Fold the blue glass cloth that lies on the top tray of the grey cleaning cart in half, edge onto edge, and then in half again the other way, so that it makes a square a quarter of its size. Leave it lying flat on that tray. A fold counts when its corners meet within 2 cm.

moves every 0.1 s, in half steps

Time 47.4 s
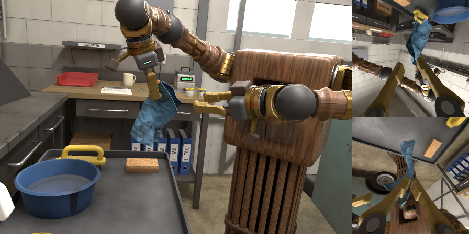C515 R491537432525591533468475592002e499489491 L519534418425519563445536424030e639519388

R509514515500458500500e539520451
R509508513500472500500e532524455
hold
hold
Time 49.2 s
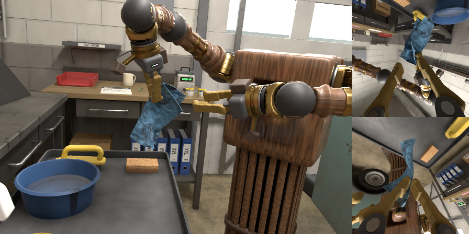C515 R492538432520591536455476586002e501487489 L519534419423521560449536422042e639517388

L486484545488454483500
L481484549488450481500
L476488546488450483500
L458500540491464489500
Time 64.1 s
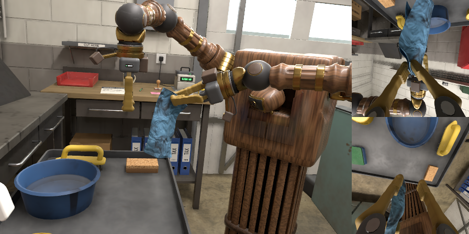C515 R473545434501600507493494600034e492481508 L502538434413540527486532406003e622509394

R465554571480594482500e450538566 L479552554482488458500
R465554571480596482500e452540568 L477554554480488454500
R465554571482596482500 L475556554478486454500
R465554571482596482500 L475556556478488452500
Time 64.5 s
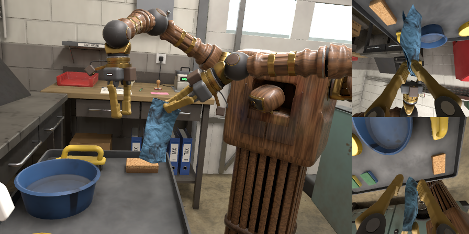C515 R467554444510599492544503590034e484484524 L497546442423562517498524403003e609500402

R465554573482596482500 L475558556478486452500
R467554571480596482500 L475558556478488452500
R468552569482592482500 L477554554480488454500
R470548566482586482500e485536559 L477550552480488458500
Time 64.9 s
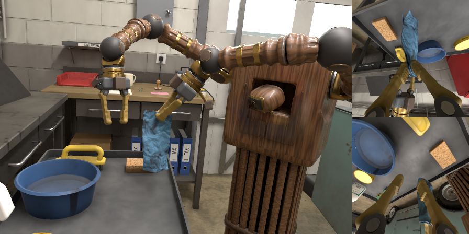C515 R461563455511596475583504555034e481487541 L493556450442581504510512401003e593496417

R475542558485574485500e488532545 L482544547483490464500
R481534549489560489500e491528527 L487534537487492471500e435546574
R489522535493542493500 L493522528492494479500e453546552
R494510522496524496500 L499512516
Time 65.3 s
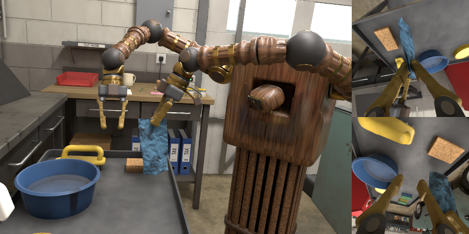C515 R457570463507593464598500521034e480491552 L489562456458591494516501401003e582499430

hold
hold
L504498502
hold
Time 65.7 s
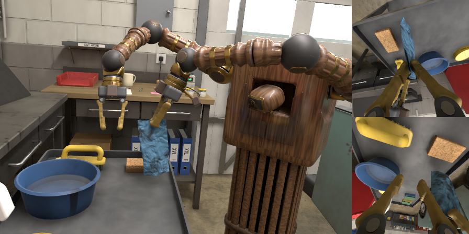C515 R456570464507593463599499517034e480491554 L489563457460591493517500401003e581500432

hold
hold
hold
R503496506 L504498500
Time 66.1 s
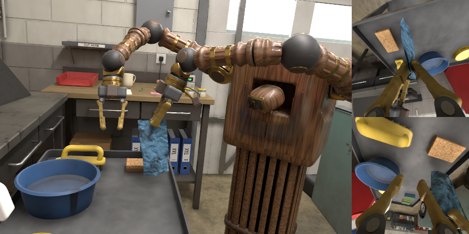C515 R456570463507593463599499517034e480491554 L489563457460591493517500401003e581500431

hold
hold
hold
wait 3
L500510496501500506500
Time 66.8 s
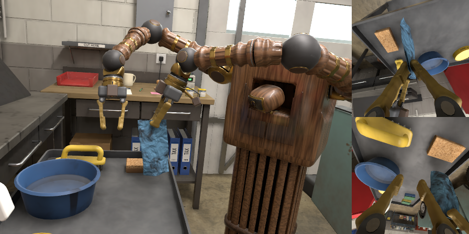C515 R456570464507593463599499517034e480491554 L489563456460591493517500401003e581500431

L493522487503500512500
L490538473508500519500
L490548457512500521500
L497550445515500515500
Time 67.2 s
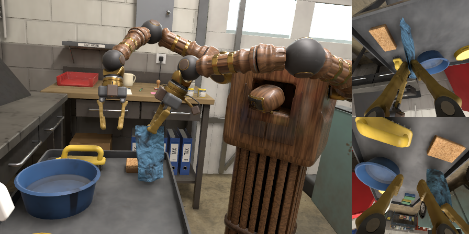C515 R456570464507593463599499517034e480491554 L487568453453588497517505402003e583503426

L504548436515500511500
L508546432516500505500
L512544431514500503500
L514544431514500503500
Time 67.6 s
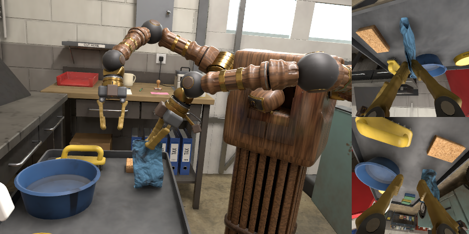C515 R456570464507593463599499517034e480491554 L488576442449586504516514402003e587511418

L516544431512500503500
L516544431
L516542431506500501500
L516540435
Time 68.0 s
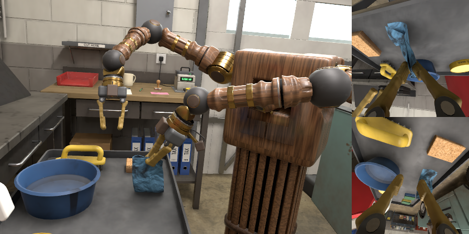C515 R456570464507593463599499517034e480491554 L489583430448585509516520403003e592518411

L515536441
L515528451
L511520465
L508510479
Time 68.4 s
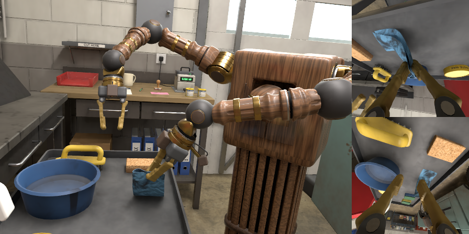C515 R456570464507593463599499517034e480491554 L491589421448585510516521404003e595523409

L507504491
hold
hold
hold
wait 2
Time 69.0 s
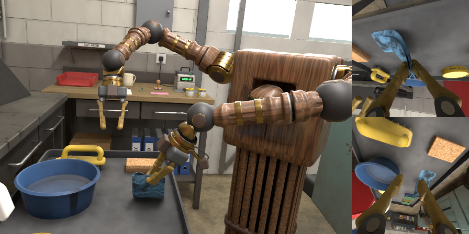C515 R456570464507593463599499517034e480491554 L491590419448585510516521404003e595524408

L504496504
L501496506
hold
hold
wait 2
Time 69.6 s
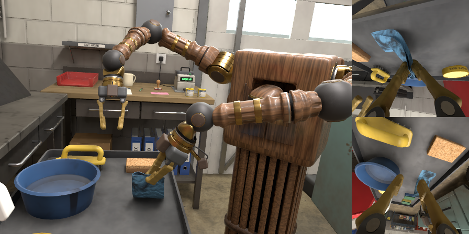C515 R456570464507593463599499517034e480491554 L491590420448585510516521404003e595524409

Le493534511
Le493550511
Le497564512
Le495572516
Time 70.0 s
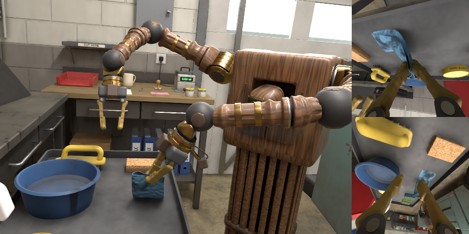C515 R456570464507593463599499517034e480491554 L491589420448585510516521403003e596527408

Le492574519
L506500503498498500500e494568522
L505502509492500499500e488548523
L504504518482500498500e482524524
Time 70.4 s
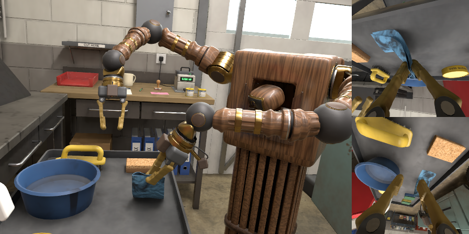C515 R456570464507593463599499517034e480491554 L491590420448585508516519403003e597537409

L501506532470502497500
L500508542460504494500
L499510550456506494500
L501516556456506494500
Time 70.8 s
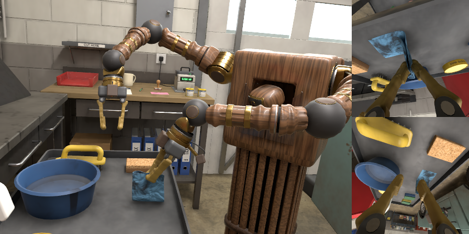C515 R456570464507593463599499517034e480491554 L491592426451587492514499401003e593535412

L500522562458506494500
L500528566460508496500
L500534566460508496500
L502540562462508497500
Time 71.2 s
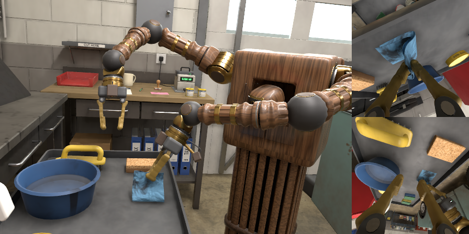C515 R456570464507593463599499517034e480491554 L490597436452584474510476403003e586534420

L503544553466506497500
L502546542472504497500e475544558
L503540530480502498500
L504534522486502499500
